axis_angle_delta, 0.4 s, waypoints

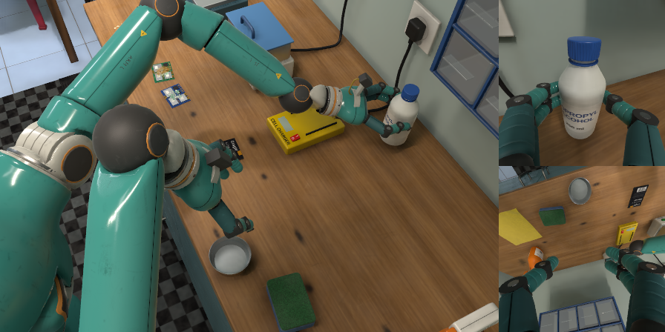R 406 217 300, 32 38 -87, -58 80 14, 69, tips 0 -44 145, 12 43 146, -12 43 146. L 616 640 95, 90 34 -27, 35 -94 -2, 51, tips 0 34 145, 12 -34 147, -12 -34 147. Camera 542 -120 891, -19 54 -82, 94 33 0

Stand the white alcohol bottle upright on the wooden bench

right position: 0.0 0.0 0.0; gripper: 7.0; thumb: 0.0 0.0 0.0; index: 0.0 0.1 0.0; middle: 0.0 0.0 0.0
left position: 0.3 0.6 -1.8; rotation: -0.34 -0.18 0.92 1.6; gripper: 3.6; thumb: 0.0 -4.2 -1.9; index: 0.0 3.6 -1.3; middle: 0.0 3.6 -1.3
